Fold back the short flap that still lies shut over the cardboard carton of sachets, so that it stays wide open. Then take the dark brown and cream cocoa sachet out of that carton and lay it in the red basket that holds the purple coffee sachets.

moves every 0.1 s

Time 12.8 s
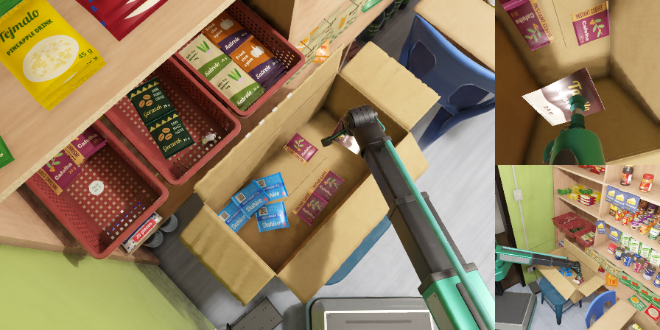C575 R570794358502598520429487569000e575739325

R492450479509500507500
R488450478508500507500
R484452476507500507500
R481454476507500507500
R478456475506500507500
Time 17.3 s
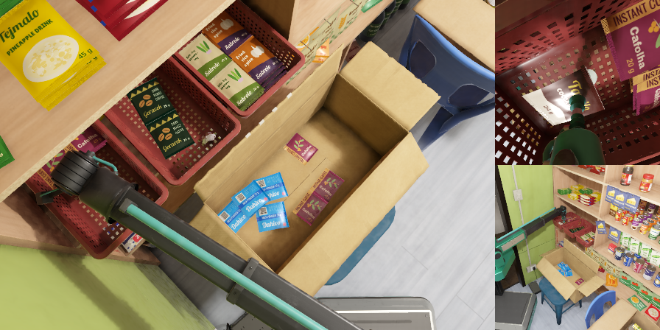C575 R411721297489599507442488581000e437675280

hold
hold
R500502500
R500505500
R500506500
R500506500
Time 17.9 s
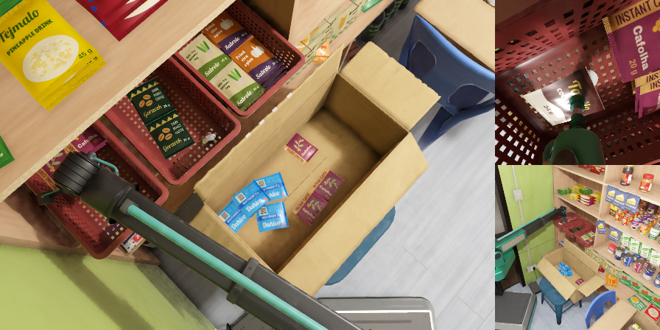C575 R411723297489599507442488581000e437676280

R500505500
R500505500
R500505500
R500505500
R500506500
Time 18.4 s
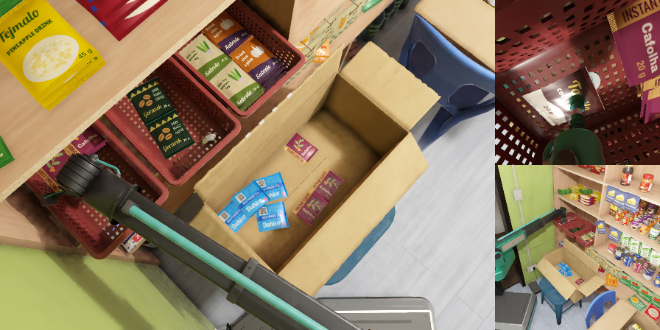C575 R411725297489599507442488581000e437679280

R500507500
R500499500
hold
hold
hold
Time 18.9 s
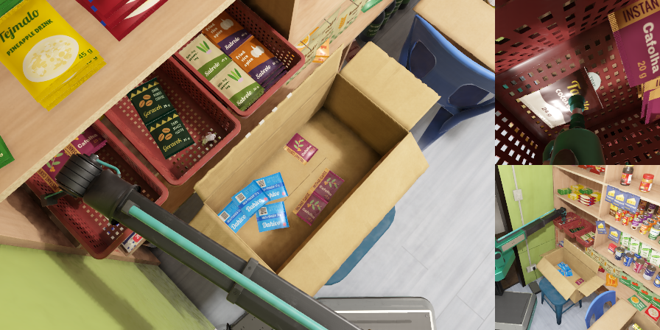C575 R411726297489599507442488581000e437679280

hold
hold
R500499500500500500530
hold
hold
hold
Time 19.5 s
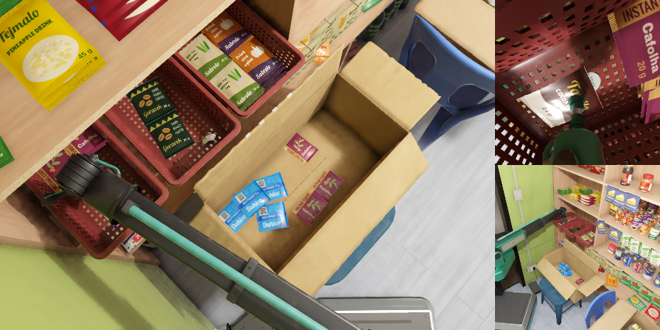C575 R411725297489599506442488581040e437679280

hold
hold
hold
hold
R501494500501500502500
R502486500503500505500
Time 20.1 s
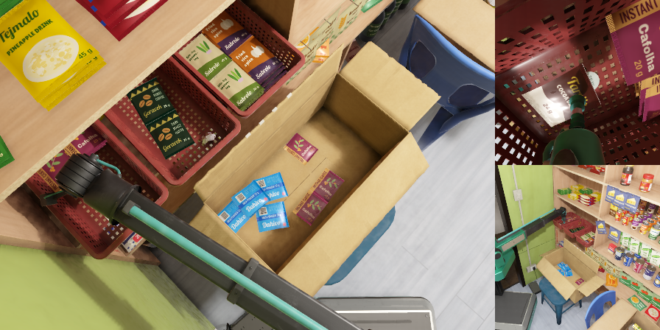C575 R411724297487599508443486581040e438678280

R503478499505500508500
R505471497507500511500
R509468494508500514500
R513467492509500515500
R517468490509500515500
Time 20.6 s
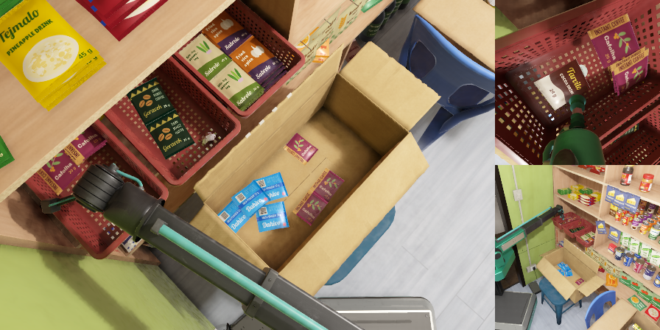C575 R416708294465591522448462577040e452667272

R520470488509500515500
R527471484509500514500
R534475480508500513500
R539480477506500511500
R541485476505500509500
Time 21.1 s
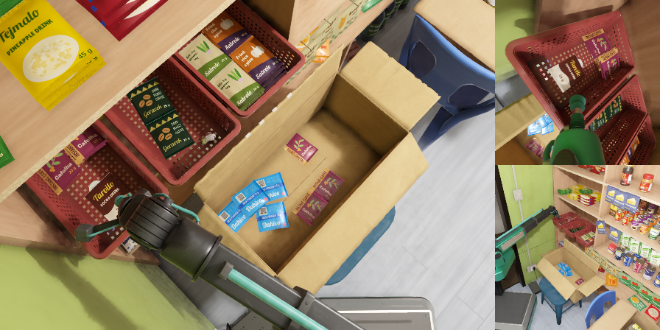C575 R432695284446577534460441570040e477662256

R539489477504500507500
R536492478503500505500
R527494484502500504500
R517496490502500503500
R509498495
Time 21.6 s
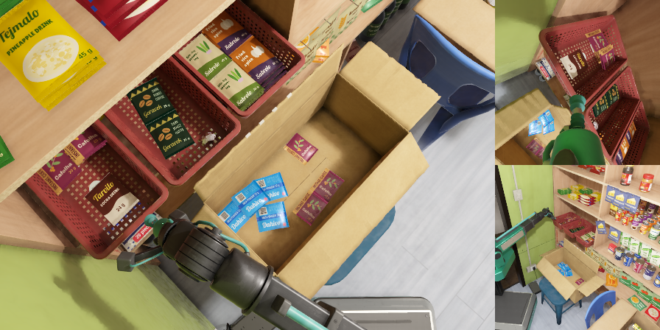C575 R447691275440570537465434567040e496662244

hold
hold
hold
hold
hold
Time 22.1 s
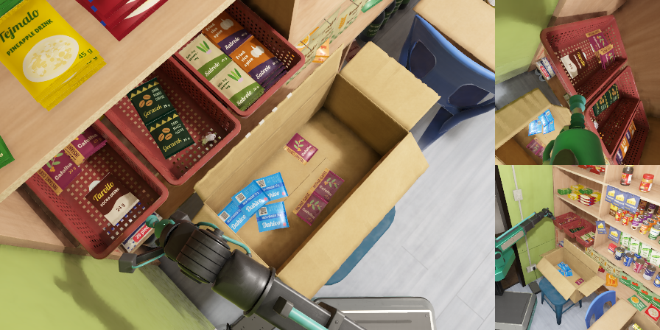C575 R447691274440570537465434567040e497662243

hold
hold
hold
hold
hold
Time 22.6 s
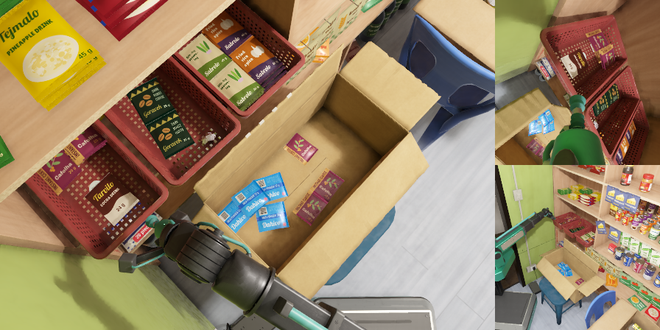C575 R447691274440570537465434567040e497662243

done
